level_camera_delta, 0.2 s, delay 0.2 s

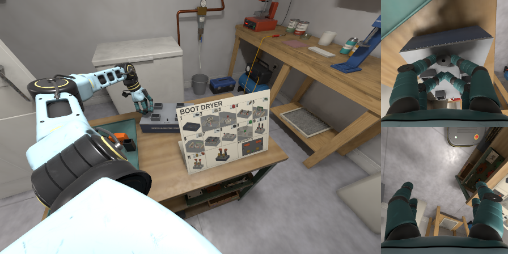R 414 290 -9, 0 100 0, -74 0 67, 112, tips 19 -66 131, 19 66 131, -19 66 131, -19 -66 131. L -233 505 578, 26 96 -5, 18 0 98, 20, tips 19 17 130, 19 -20 131, -19 -5 128, -19 6 128. Base. Head 42 48. Camera 604, 0 74 67, 100 0 0

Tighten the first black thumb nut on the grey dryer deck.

R500500500500500500500 L498501496501534500485t500480492i500532484m500522486r500478486 B500500500
